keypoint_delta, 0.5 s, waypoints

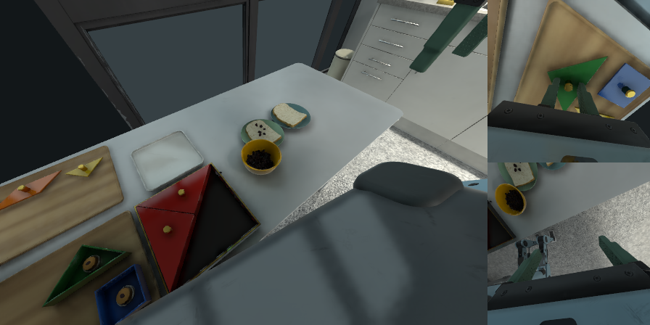R 318 108 287, 0 100 0, 89 0 45, 110. L -710 410 15, 0 100 0, -80 0 60, 34. Base. Camera 440, 0 81 58, 100 0 0

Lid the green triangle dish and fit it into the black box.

R500500500 L500501500528500479473500520
